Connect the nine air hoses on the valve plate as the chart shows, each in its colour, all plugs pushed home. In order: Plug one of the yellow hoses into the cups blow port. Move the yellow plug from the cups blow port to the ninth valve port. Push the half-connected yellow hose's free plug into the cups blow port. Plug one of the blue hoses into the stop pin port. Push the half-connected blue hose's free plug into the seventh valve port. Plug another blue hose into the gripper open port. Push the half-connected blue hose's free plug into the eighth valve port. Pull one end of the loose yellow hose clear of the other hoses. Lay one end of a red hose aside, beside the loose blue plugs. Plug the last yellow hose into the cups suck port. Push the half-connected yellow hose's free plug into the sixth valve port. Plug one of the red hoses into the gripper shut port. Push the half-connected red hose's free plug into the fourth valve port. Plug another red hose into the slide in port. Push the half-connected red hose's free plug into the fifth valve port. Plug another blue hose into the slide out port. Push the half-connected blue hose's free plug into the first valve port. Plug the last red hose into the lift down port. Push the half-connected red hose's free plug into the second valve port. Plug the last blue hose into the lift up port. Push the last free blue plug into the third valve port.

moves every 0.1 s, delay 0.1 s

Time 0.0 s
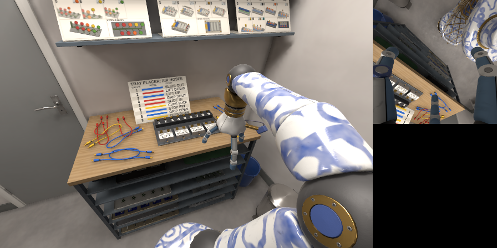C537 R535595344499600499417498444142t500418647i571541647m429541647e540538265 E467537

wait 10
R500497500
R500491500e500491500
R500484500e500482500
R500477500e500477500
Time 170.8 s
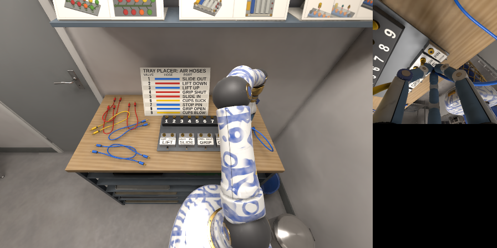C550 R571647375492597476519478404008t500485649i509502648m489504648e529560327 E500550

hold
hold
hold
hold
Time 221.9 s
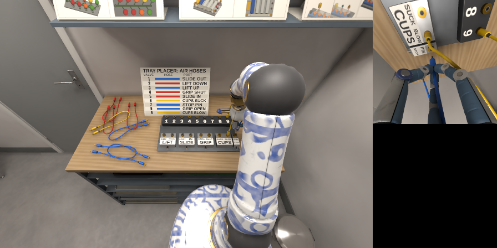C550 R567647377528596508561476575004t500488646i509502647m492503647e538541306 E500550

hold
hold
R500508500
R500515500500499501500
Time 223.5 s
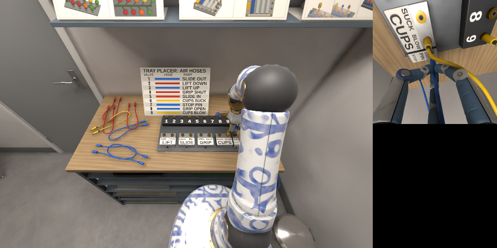C550 R566653377527596509561476575004t500488646i509502647m492503647e538543309 E500550

hold
R500501500
R501502499
R502504499
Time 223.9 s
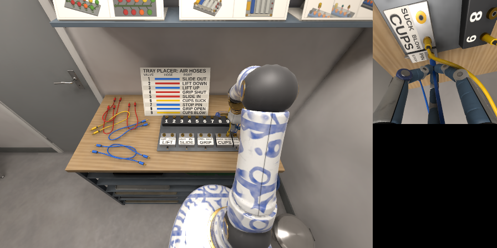C550 R567654377527596509561476576004t500488646i509502647m492503647e538543309 E500550

R503505499
R503504499
R503504500
R502503500
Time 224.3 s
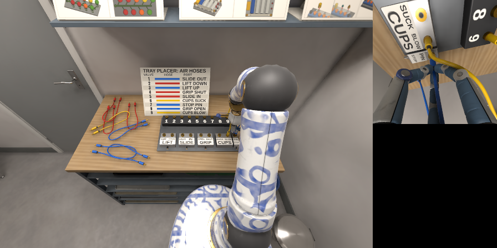C550 R568656377527596509561476576004t500488646i509502647m492503647e538544310 E500550

R501503500
R500503500
R500505501t500504500i496504499m502501500
Rt500506500i494505498
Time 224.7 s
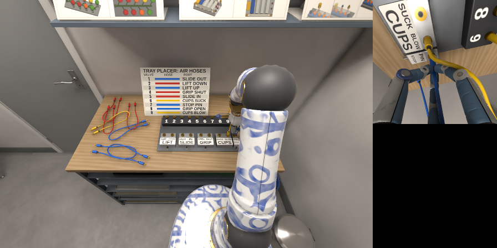C550 R568657377527596509561476576004t500488646i509503647m492504647e538544311 E500550

R500503501t500506500i493505498m503501500
R500499500t500506499i491502496m504498498
Ri490498496m505494497
Rt500504498i491495495m506490495
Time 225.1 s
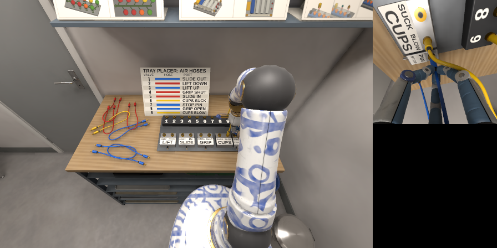C550 R568657377527596509561476576005t500491648i507508647m492508648e538544311 E500550

hold
hold
hold
hold
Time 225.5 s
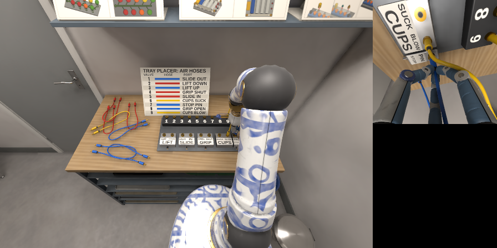C550 R568657377527596509561476576004t500490648i507507647m492506648e538544311 E500550

hold
R500489500
R500479500
R500482500
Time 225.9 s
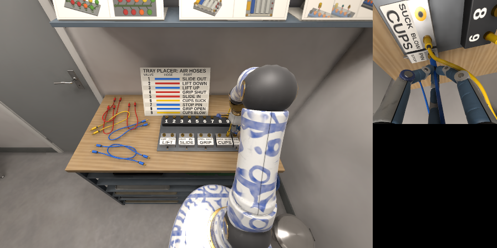C550 R568653377527596509561476576004t500490648i507507647m491505648e538543308 E500550

hold
hold
hold
hold
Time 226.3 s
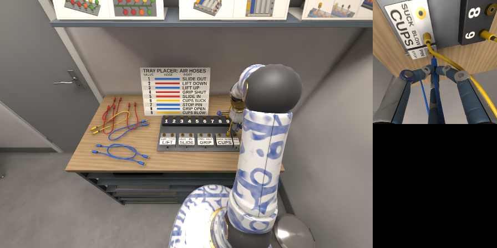C550 R568651377527596509561476576004t500490648i507507647m491505648e538542308 E500550

hold
hold
R499504497
R498508495
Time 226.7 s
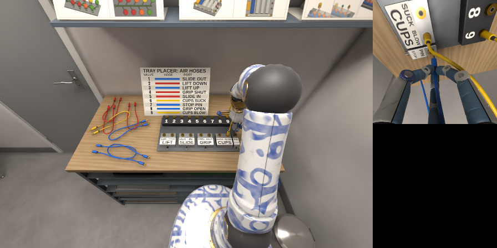C550 R568652377527596509561476576004t500490648i507507647m491505648e538542308 E500550

R498506496
hold
R500500500
hold
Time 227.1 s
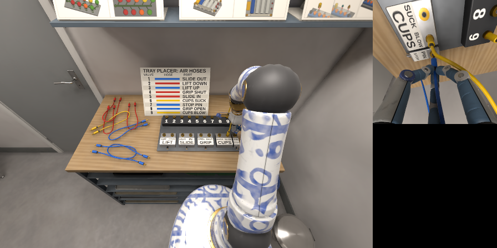C550 R567653376527596509561476576004t500490648i507507647m491505648e538542308 E500550

hold
hold
R500501500
R501503500
R503504500
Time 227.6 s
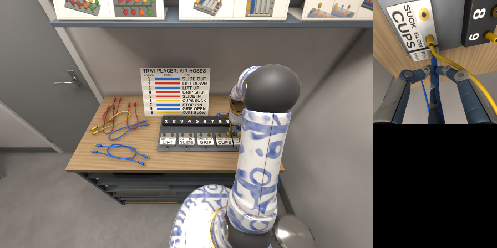C550 R567654376527596509561476576004t500490648i507507647m491505648e538543308 E500550

R504504500
R504504500
R503504500
R502504500
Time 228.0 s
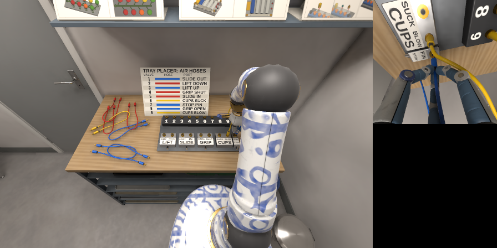C550 R569655376527596509561476576004t500490648i507507647m491505648e539543309 E500550

R500500500t500500498i500495500m503498498
Rt500499498i501492499m504497497
Rt500498498i500491499m505497497
Rt500502497i499491498m506497496
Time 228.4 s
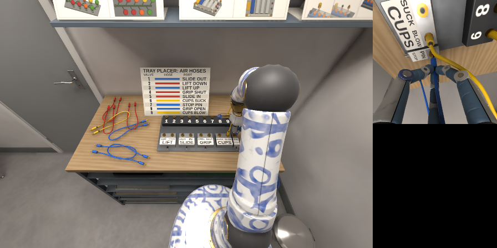C550 R569655376527596509561476576005t500487647i508505647m491504647e539543309 E500550

Rt500506497m508498496
Rt500510497i497494497m508499496
hold
hold
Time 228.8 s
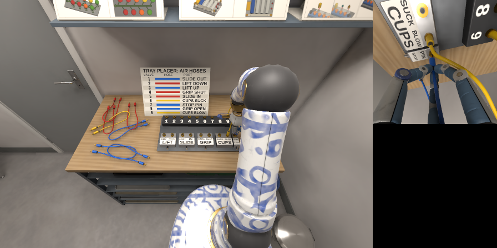C550 R569655376527596509561476576004t500487647i508503647m493504646e539543309 E500550

Rt500505500i497501499m501500500
Rt500506499i495501498m501499500
Rt500507499i493501497m502498500
R499501501t500507497i492499496m503495498
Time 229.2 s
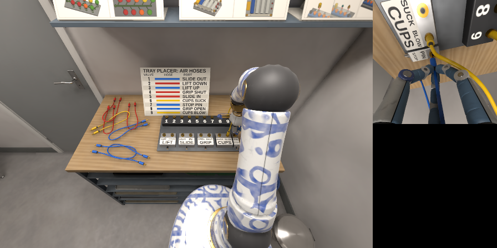C550 R569655376527596509561476576005t500490648i509506648m492507648e539543309 E500550

R498502502t500507496i492497495m504492497
R497502502t500505495i491494495m506489495
R497503502
R498504502
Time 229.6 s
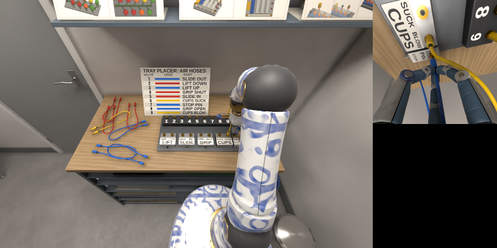C550 R568656376527596509561476576004t500490647i508506647m491505648e538544310 E500550

R499506501
Rt500501501i499497500m504501498
R501500500t500502501i498496499m506502497
Rt500504501i498494499m507503497
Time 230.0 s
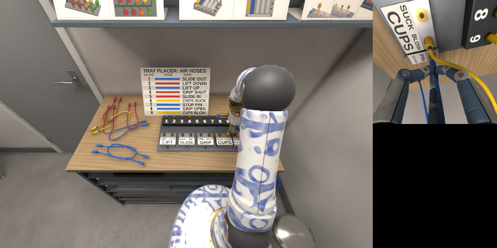C550 R567656377527596509561476576004t500490646i508506647m491504648e538544310 E500550

Ri497492498m509501496
R500501500i496490497m510499495
Rt500501499i495489495m510497495
hold
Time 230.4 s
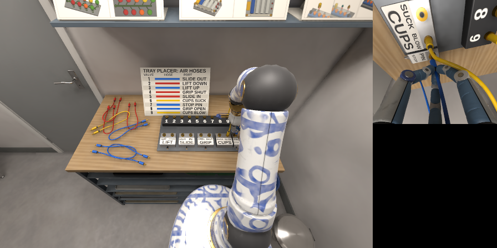C550 R568656377527596509561476576004t500491648i509506648m492507647e538544310 E500550

hold
hold
hold
R500500500
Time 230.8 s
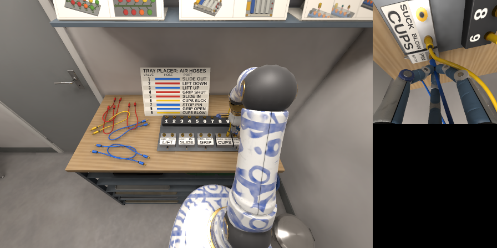C550 R568656377527596509561476576004t500490647i509505648m492506647e538544310 E500550

R500499500
R500499501
R500500502
hold
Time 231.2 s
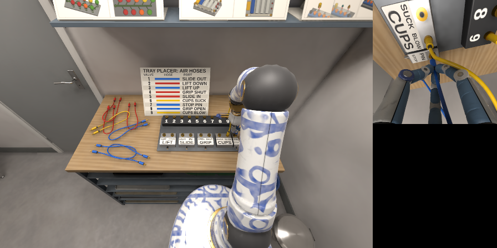C550 R568655377527596509561476576004t500489648i510504648m494505646e538544310 E500550

hold
hold
R500501500
R500503500
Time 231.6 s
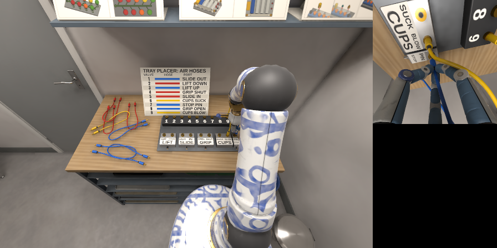C550 R568655377527596509561476576004t500489648i510504648m494505646e538544310 E500550

R500505500
R500500500
R501500499
hold
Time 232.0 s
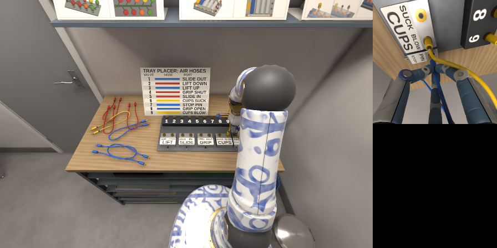C550 R567655377527596509561476576004t500489648i510503648m494506646e538544310 E500550

hold
hold
hold
hold
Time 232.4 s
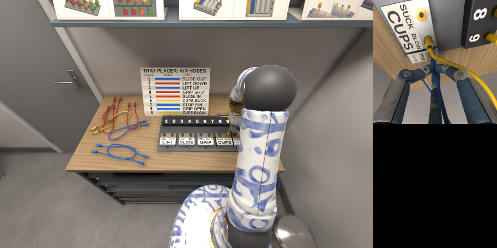C550 R568656377527596509561476576004t500489648i510503648m494506646e538544310 E500550

hold
hold
R502492499
R502484499
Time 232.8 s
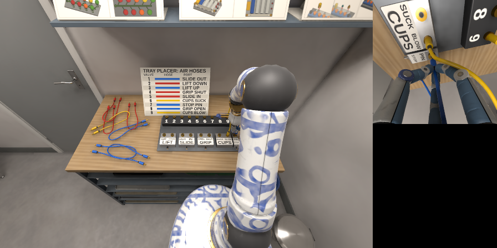C550 R568655377527596509561476576004t500489648i510503648m494506646e538543309 E500550

R501486499
hold
hold
hold
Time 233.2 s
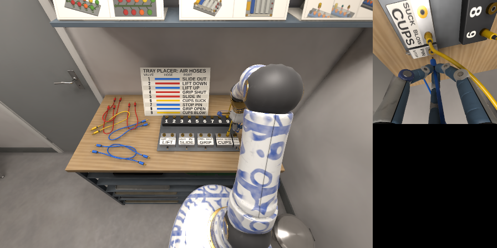C550 R568651376527596509561476576004t500489648i510503648m494506646e538542307 E500550

hold
hold
hold
R499500500499494498500
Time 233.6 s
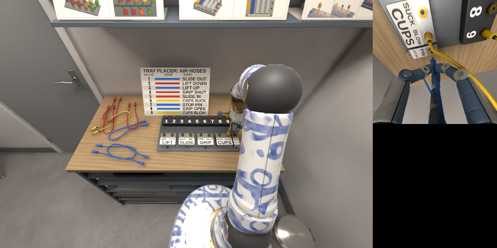C550 R568651376527596509561476576004t500489648i510503648m494506646e538542307 E500550

R499500500498488496500
R498501500498486496500
R497501500498486495500
R497500500497486495500
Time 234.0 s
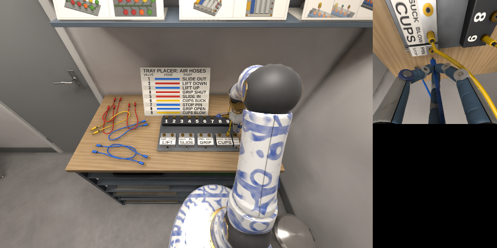C550 R567651376530595511547475585004t500489648i510503648m494506646e537541307 E500550

R498500500497486495500
hold
R500500500500497499500
hold
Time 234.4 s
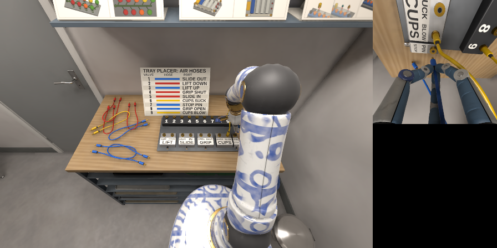C550 R567652376533593513532476592004t500489648i510503648m494506646e536541306 E500550

hold
hold
hold
hold
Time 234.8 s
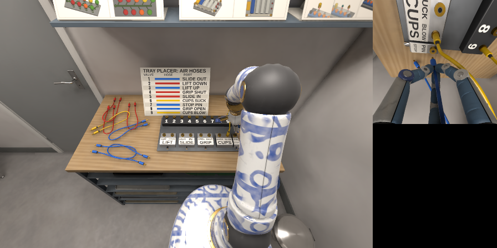C550 R567652376533593513532476592004t500489648i510503648m494506646e536541306 E500550

hold
hold
R501499500500499505500
R501499500500498511500
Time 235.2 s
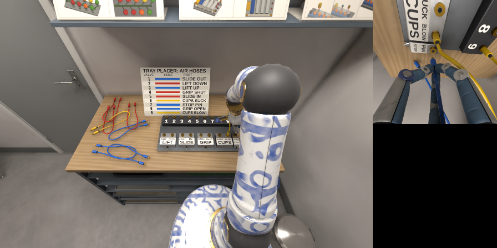C550 R567652376533594513532476592004t500489648i510503648m494506646e538541306 E500550

R503498500501497514500
R503498500502497513500
R502498500501498509500
hold
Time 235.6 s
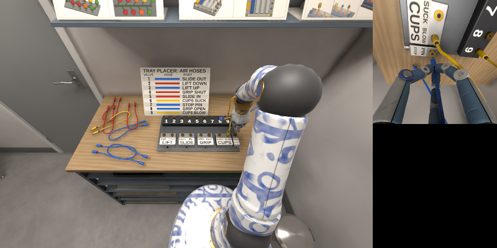C550 R567651376515598516532480593004t500488648i510503648m494506646e545540304 E500550

Rt500503498i494502498m498497501
Rt500504497i491503497m496495501
R500500500t500506495i489502496m496494501
Rt500508495i488501495m497493500
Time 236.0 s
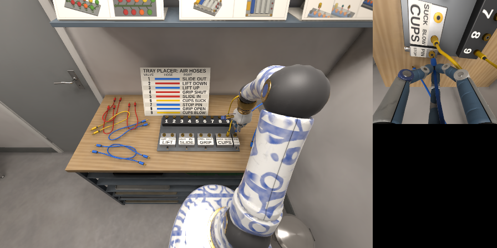C550 R567651376513598515532481593005t500488647i508506647m491505648e546540304 E500550

Rt500508495i490498495m501494498
R501502499t500507497i492495495m507496496
R502507498
R503509498
